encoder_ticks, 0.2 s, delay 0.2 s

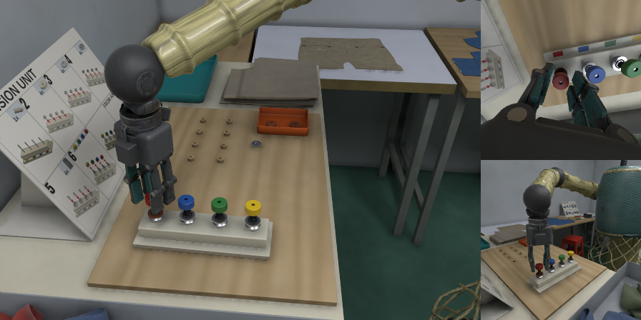R joints 100 -15 66 54 -66 -75 -17, 791 355 909, 0 0 -100, -99 14 0, 36. Torso joints 631. Base. Camera 374 843 1426, 36 -73 -58, -90 -44 0
3189,1873,2796,2667,1301,1196,1850,36,631,0,0,2048

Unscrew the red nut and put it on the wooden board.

3214,1858,2744,2662,1364,1222,2395,36,633,0,0,2048
